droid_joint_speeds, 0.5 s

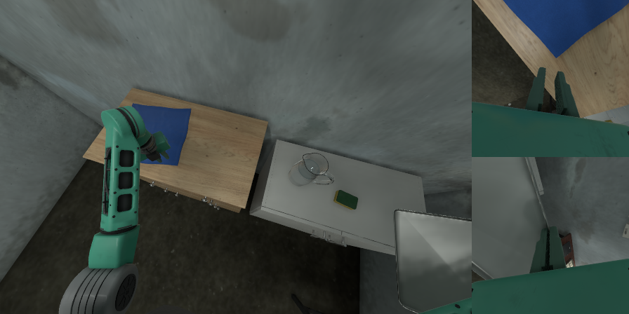R joints 43 -29 85 62 119 112 -86, 315 -665 365, 0 -58 -81, 0 -81 58, 2. L joints 17 -41 87 62 127 138 -25, 386 356 254, 0 0 -100, 71 -71 0, 18. Torso joints 440. Base. Head 17 68. Camera 253 17 837, 36 11 -93, 29 -96 0

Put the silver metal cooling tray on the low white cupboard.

[0.00, -0.01, 0.00, 0.01, 0.00, 0.00, 0.00, 1.00, 0.00, -0.01, 0.00, 0.01, 0.00, 0.00, 0.00, 0.82, 0.000, 0.255, -0.097, 0.000, 0.00, 0.00]
